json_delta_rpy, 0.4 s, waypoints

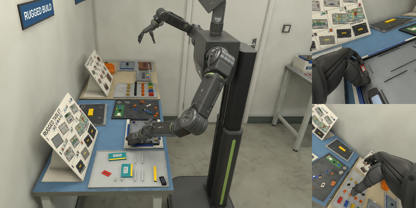R 393 -410 464, 0 0 -100, 100 0 0, 81, tips 13 -10 103, 18 89 104, 3 89 105, -11 90 102, -24 88 86. L 471 108 18, -1 -49 -87, -100 2 -1, 12, tips 13 -22 90, 15 -56 92, 5 -37 54, -9 -35 49, -18 -34 44. Base. Camera 434 1302 875, -6 -89 -46, -100 5 3

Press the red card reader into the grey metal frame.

{"right": {"position": {"x": 0.8, "y": 0.4, "z": -0.1}, "rotation": {"roll": 0.0, "pitch": 0.1, "yaw": 0.0}}, "left": {"position": {"x": -0.3, "y": -0.6, "z": 1.0}, "rotation": {"roll": 0.0, "pitch": 0.5, "yaw": 0.1}, "grip": 0.12, "thumb": {"thumb_x": 0.2, "thumb_y": 0.1, "thumb_z": 0.1}, "index": {"index_x": 0.1, "index_y": 0.6, "index_z": 0.0}, "middle": {"middle_x": 0.0, "middle_y": 0.0, "middle_z": 0.5}, "ring": {"ring_x": 0.0, "ring_y": -0.5, "ring_z": -0.5}, "little": {"little_x": 0.4, "little_y": 0.0, "little_z": 0.3}}}
